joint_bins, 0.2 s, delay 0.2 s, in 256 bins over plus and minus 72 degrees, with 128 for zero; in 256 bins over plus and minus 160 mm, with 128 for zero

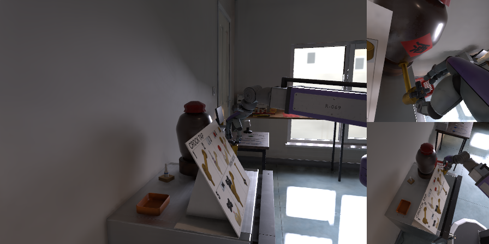R joints 46 94 50 -8 -58 12, 491 -464 1051, 0 0 -100, 55 -83 0, 44, tips 15 18 122, 23 77 123, 6 77 123, -9 31 78, -18 32 70. Torso joints 711. Base. Camera 594 729 1324, 10 -98 -16, -99 -10 -2

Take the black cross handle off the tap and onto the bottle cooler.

128 128 128 128 128 128 71 128 133 128 128 123 128 128 123 128 128 128 128 128 128 128 128 128 128 128
